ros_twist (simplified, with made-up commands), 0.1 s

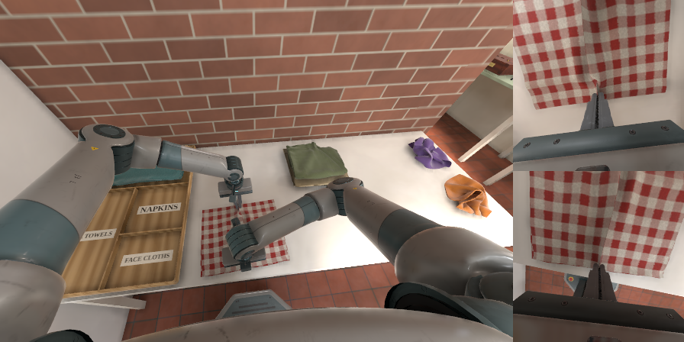R 297 11 828, 0 0 -100, 7 -100 0, 3. L 549 26 826, 0 -1 -100, -6 100 -1, 3. Base. Head -7 51. Camera 133 -9 1575, 63 -7 -78, -11 -99 0

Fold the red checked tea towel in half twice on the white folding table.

right_twist: {linear: {x: -0.001, y: 0.002, z: 0.095}, angular: {x: 0.00, y: 0.00, z: 0.00}}
right_gripper: {position: 0.000}
left_twist: {linear: {x: 0.000, y: -0.004, z: 0.102}, angular: {x: 0.00, y: 0.00, z: 0.00}}
left_gripper: {position: 0.002}
cmd_vel: {linear: {x: 0.000, y: 0.000}, angular: {z: 0.00}}
head: {pan: 0.00, tilt: 0.00}
